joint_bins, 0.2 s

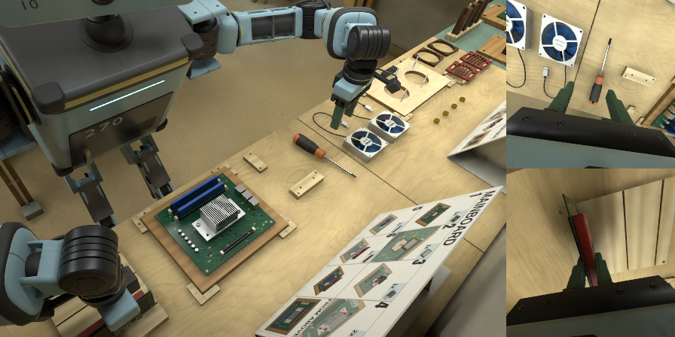R joints 118 49 -84 109 -89 95 -31, 492 -231 58, 0 0 -100, -100 -1 0, 18. L joints 113 76 -65 110 95 -108 -138, 435 428 132, 0 0 -100, 14 -99 0, 59. Torso joints 373. Base. Camera 779 -249 721, -45 49 -75, 66 74 8

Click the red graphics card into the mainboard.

133 125 129 127 133 131 130 0 127 128 127 128 128 129 128 138 129 128 128 128
